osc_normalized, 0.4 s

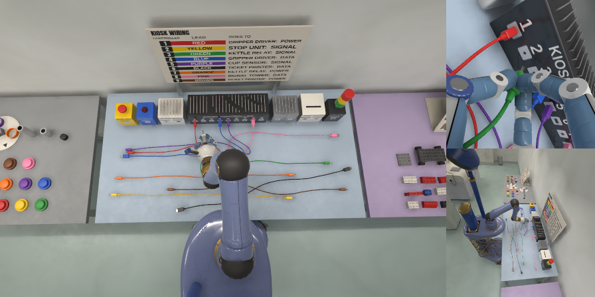R 561 122 93, 87 16 -47, 38 -82 43, 3, tips 0 -12 144, 3 1 141, -10 9 145. Base. Camera 189 39 1264, 26 0 -97, -3 -100 0

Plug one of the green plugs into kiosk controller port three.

[0.262, -0.179, -0.205, 0.013, -0.026, -0.271, 1.00, -0.006, 0.008, -0.002, 0.013, 0.003, 0.009, -0.006, -0.007, 0.000, 0.000, 0.000, 0.000]
